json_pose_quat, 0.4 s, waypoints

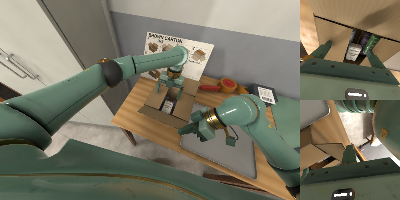R 287 -73 166, -21 57 -79, -91 17 37, 0. L 503 8 116, -20 4 -98, -15 -99 -1, 109. Base. Camera 134 18 583, 54 14 -83, 25 -97 0
{"right": {"position": [0.287, -0.073, 0.166], "rotation": [0.092, -0.563, 0.761, 0.309], "gripper": 0.000}, "left": {"position": [0.503, 0.008, 0.116], "rotation": [0.014, -0.992, 0.072, 0.102], "gripper": 0.109}, "base": [0.000, 0.000, 0.000]}

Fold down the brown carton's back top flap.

{"right": {"position": [0.315, -0.077, 0.159], "rotation": [0.108, -0.571, 0.760, 0.291]}, "left": {"position": [0.501, 0.006, 0.113], "rotation": [0.009, -0.992, 0.072, 0.105], "gripper": 0.110}}
